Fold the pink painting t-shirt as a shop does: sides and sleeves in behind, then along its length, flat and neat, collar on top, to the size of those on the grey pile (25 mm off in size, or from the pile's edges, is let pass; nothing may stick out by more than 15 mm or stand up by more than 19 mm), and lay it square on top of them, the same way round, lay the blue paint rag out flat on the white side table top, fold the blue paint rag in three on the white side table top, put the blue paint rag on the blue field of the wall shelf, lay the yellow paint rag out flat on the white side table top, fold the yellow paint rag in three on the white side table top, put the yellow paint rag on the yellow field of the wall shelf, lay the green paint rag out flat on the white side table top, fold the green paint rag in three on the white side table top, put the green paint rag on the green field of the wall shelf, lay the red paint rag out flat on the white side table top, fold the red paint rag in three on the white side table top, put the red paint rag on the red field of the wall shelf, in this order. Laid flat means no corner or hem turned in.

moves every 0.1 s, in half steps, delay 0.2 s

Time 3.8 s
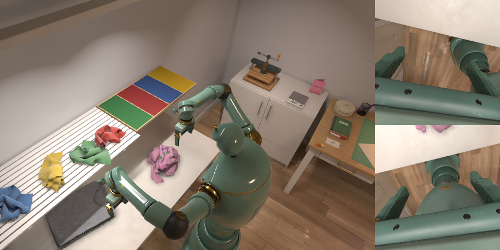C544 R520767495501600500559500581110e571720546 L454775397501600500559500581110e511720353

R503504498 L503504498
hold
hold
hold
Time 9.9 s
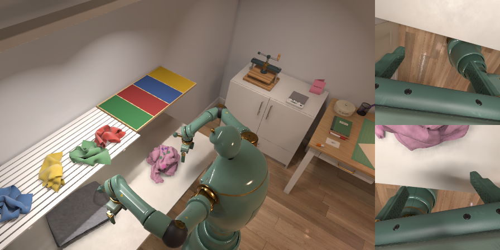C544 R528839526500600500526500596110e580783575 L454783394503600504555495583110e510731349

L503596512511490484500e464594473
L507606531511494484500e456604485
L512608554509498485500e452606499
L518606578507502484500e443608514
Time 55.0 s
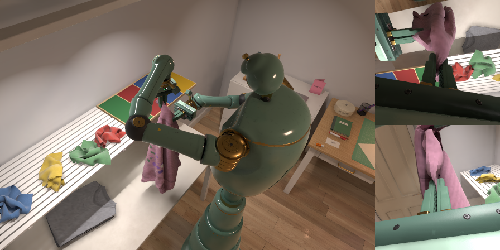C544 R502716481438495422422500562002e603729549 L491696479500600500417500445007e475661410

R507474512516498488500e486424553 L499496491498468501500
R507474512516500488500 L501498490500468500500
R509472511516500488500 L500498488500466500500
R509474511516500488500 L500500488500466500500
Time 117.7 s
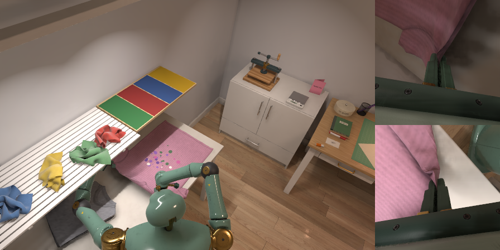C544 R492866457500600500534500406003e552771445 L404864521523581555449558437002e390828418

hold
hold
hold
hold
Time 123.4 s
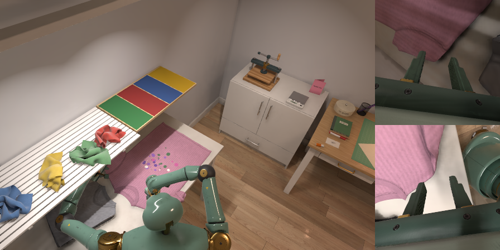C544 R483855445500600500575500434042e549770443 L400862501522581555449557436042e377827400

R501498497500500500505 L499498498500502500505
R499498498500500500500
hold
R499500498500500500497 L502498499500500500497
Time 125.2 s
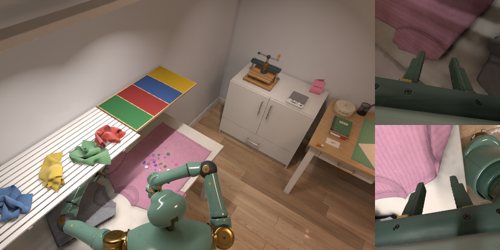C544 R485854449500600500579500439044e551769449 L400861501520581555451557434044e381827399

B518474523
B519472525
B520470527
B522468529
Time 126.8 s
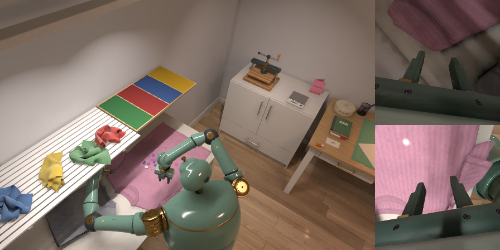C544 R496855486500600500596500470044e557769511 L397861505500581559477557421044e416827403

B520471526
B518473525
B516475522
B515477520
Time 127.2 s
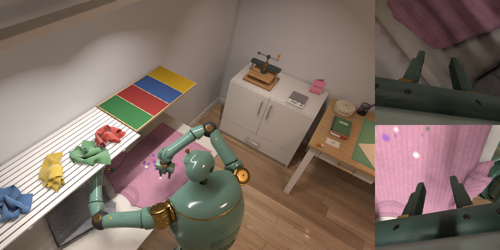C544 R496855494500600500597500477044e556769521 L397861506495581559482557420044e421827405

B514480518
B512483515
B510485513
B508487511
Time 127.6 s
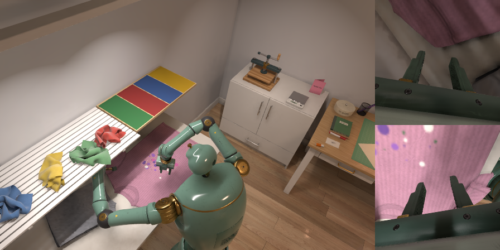C544 R496855501500600500599500484044e554769533 L396861506491581558488557419044e428827408

B506491508
B504494506
B502496503
hold
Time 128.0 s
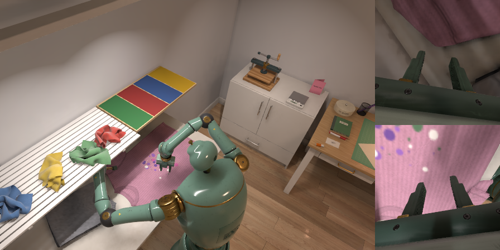C544 R496855504500600500599500487044e553769537 L396861506490581558490557419044e430827409

B501499501
hold
B501498502
B502497503
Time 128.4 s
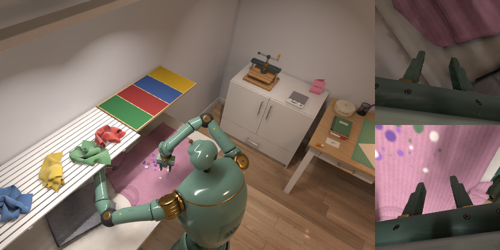C544 R496854505500600500599500488044e553769538 L396861506489581558491557419044e431827409

B503496504
B503495504
B504494505
B504494506
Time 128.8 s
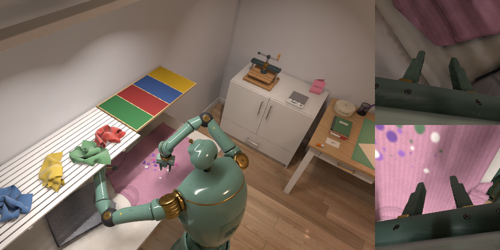C544 R496854505500600500599500488044e552769540 L396861506489581558491557419044e431827409

B504493506
B505492506
B505492507
B505492507
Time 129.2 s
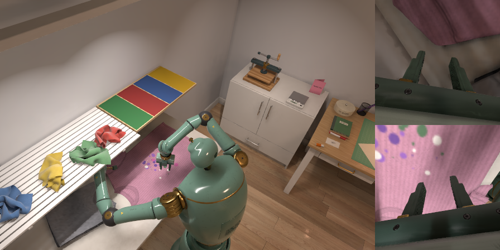C544 R496855507500600500600500490044e552769542 L395861506488581558493557418044e433827410

B506492508
B506491508
B506491508
B506491508
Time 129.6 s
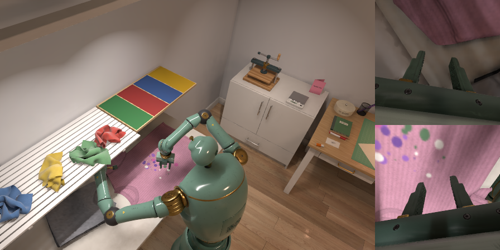C544 R495854509500600500600500492044e551769546 L395861506487581557495557418044e435827411

B506491508
B505492507
B505492507
B506492507
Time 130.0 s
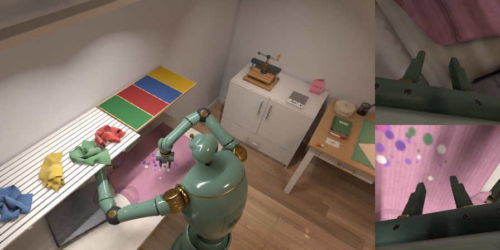C544 R495855513500600500600500495044e549769551 L395861507485581557497557418044e437827412

B505492507
B505492507
B505493506
B504494505
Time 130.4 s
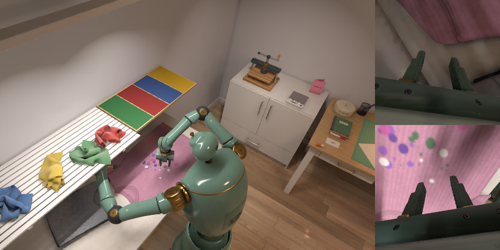C544 R494855515500600500600500497044e548769553 L395861507484581557498557418044e439827413

B503494505
B503495505
B503496504
B502497503
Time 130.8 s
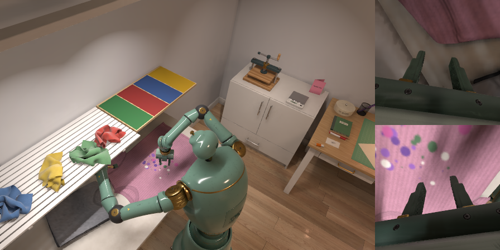C544 R494855517500600500600500499044e547769557 L395861507483581556500557418044e440827414

B502497502
hold
hold
hold
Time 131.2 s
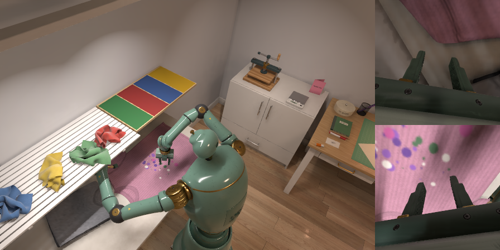C544 R494854518500600500600500500044e547769558 L394861507482581556501557418044e441827415

B500500501
B500499501
hold
B501499501
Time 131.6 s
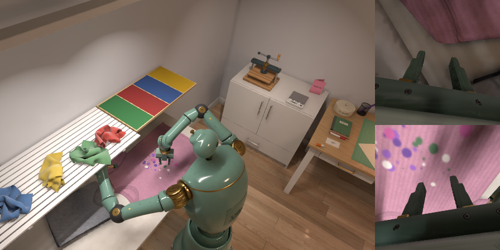C544 R494855517500600500600500500044e546769558 L394861507482581556501557418044e441827415

B502498502
hold
B501498502
B501497502
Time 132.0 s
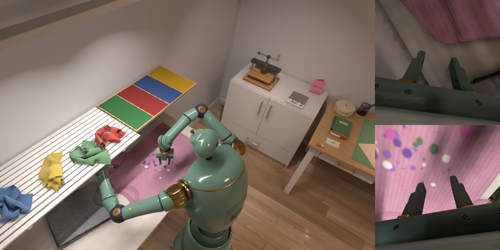C544 R494855518500600500600500500044e546769558 L394861507482581556501557418044e441827415

B502497502
B502497503
B502497503
B502497503
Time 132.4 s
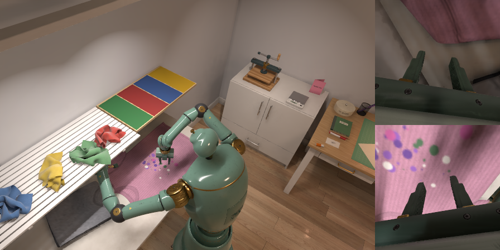C544 R494854519500600500600500501044e546769559 L394861507482581556501557418044e442827415

B502497503
B503496503
B503496503
B502496504
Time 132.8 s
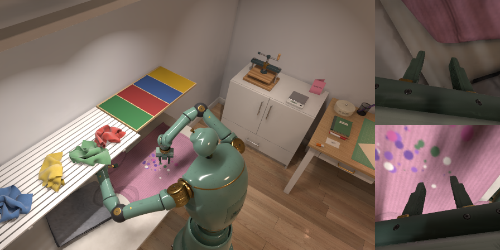C544 R494855520500600500600500502044e545769561 L394861507481581556502557418044e443827416

B502496504
B503496504
B503495504
B503495504
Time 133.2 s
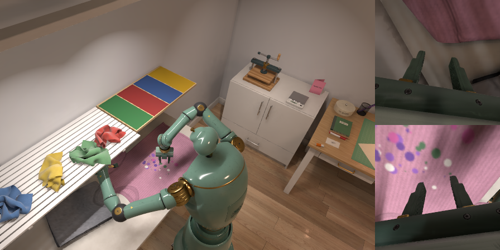C544 R493854520500600500600500503044e545769562 L394861507481581556503557418044e444827416

B503496504
B503496504
B503495504
B503495504
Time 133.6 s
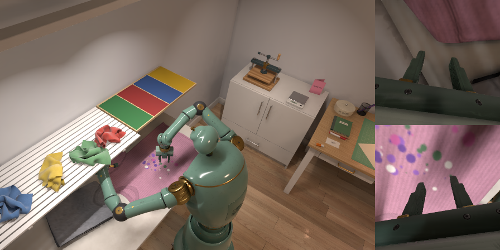C544 R493854522500600500600500504044e544769564 L394861507480581556504557418044e444827417

B503496504
B503496504
B503495504
B503495503
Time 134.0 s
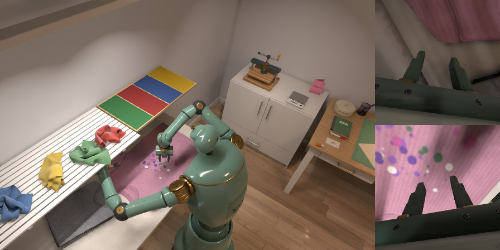C544 R493855523500600500600500505044e543769566 L394861507479581555505557418044e445827417

B503496503
B502496504
B502496504
B502497503
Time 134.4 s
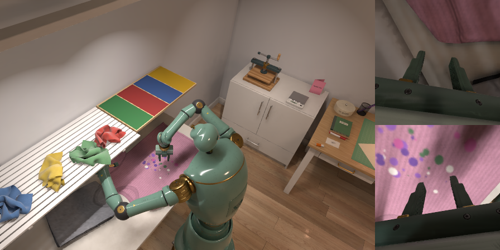C544 R493855525500600500600500506044e542769568 L394861508479581555506557418044e446827418

B503497503
B503496503
B502497503
B501497502
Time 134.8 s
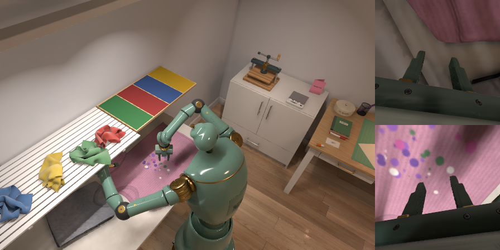C544 R492855526500600500600500507044e541769570 L393861507478581555507557418044e447827419

B501497502
B502498502
B502498502
hold
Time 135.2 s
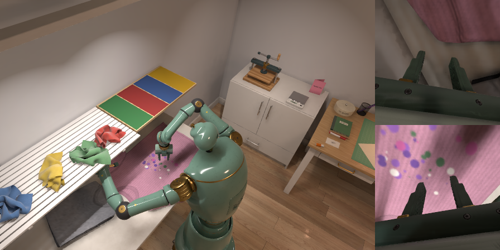C544 R492854526500600500600500508044e541769571 L394861507478581555508557418044e448827419

B501499501
B501499501
B500499501
hold
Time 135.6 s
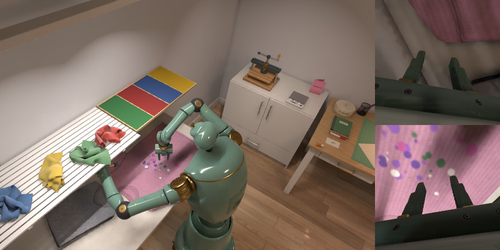C544 R492854527500600500600500509044e540769572 L393861507478581555508557418044e448827420

hold
B502498502
B504494505
B504493506
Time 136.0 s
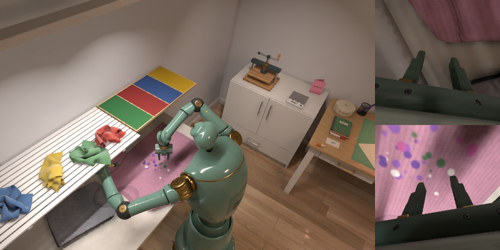C544 R492854527500600500600500509044e540769572 L394861507477581555508557418044e448827419

hold
hold
hold
hold
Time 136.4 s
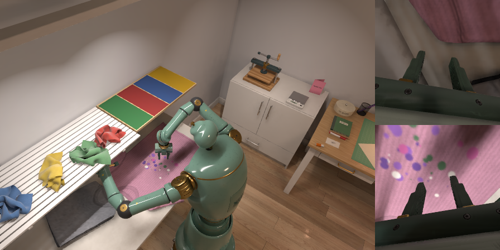C544 R491855528500600500600500510044e539769574 L393861508477581554509557419044e449827420

hold
R501500513501494502500 L503498501501498497500
R504504528501486506500 L506498501500494496500
R507508550501478509500 L509500504499492491500
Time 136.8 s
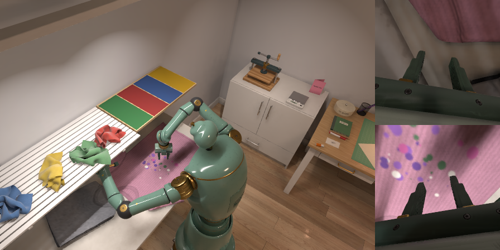C544 R491855528500600500600500510044e539769574 L393861508477581554509557419044e449827420

R510512562504472510500 L512502504499490487500
R509512567505470511500 L513504502499488487500
R509512567503470512500 L513502502499488487500
R511512571503468512500 L514502503498488485500
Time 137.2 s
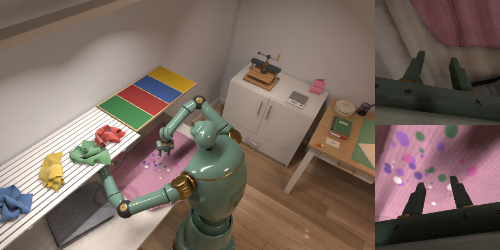C544 R493857540493600501596506528044e547772585 L395861508480583552519556419044e449826421

R509512572505470511504 L513502506499488487504
R508512570505470511500 L512500504499488487500
R511512566505470511497 L513500502499488487500
R511512566503470512500 L513500502499488487497
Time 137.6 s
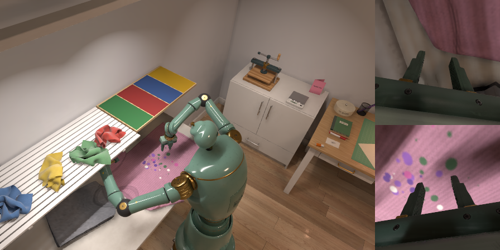C544 R494859554485599501587513547048e555777595 L397862509483585550531553421046e448826423

R509512567503468512500 L514498503499488487500
R507512568505470511500 L514500503499488487500
R507510568505470511500 L514500503499488487500
R504508563504470510500 L509500504499486484500
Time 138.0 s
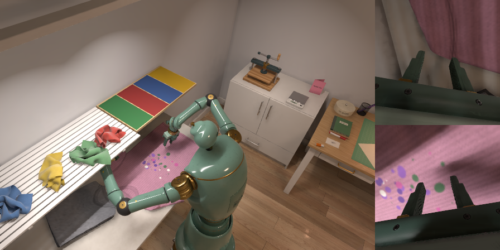C544 R496862569476597498572519567045e568785605 L400862509487587548544548424045e448825424

R500508561505472508500 L505500504499482484500
R494504555507476507500 L500502504500476486500
R491502553509478506500 L498502504500472486500
R490500549509478506500 L496500505502472485500
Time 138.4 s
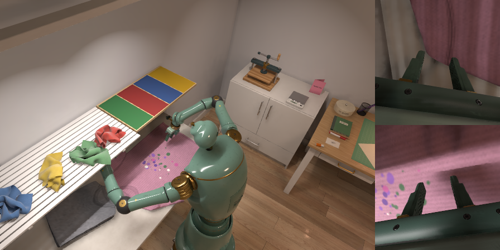C544 R497864583470595495553521582045e579792611 L402863510492588546557542429045e447825426

R489498547509478506500 L496500505503472486500
R490500549509480506500 L496500505503470486500
R490500549509480506500 L496500505500470486500
R487500548509478506500 L496502505500470486500
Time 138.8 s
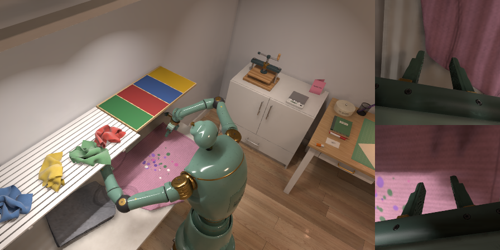C544 R494865596466594495536518592045e583797612 L401863512492589546577534447045e446825428

R487500548508478505500 L496502505502470485500
R489500547508480505500 L496500505502470485500
R487498548509480506500 L496500505502470485500
R487498548509480506500 L496500505502470485500
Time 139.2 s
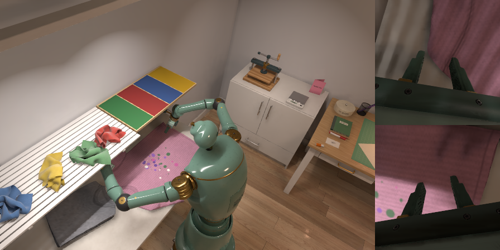C544 R492865607463593495519513597045e583801613 L400864513492589545591525467045e446824430

R487500548509478506500 L494502506500470486500
R487500548509478506500 L493502504500470486500
R489500547510480505500 L495500503502470485500
R488498545510480505500 L496500505503472486500
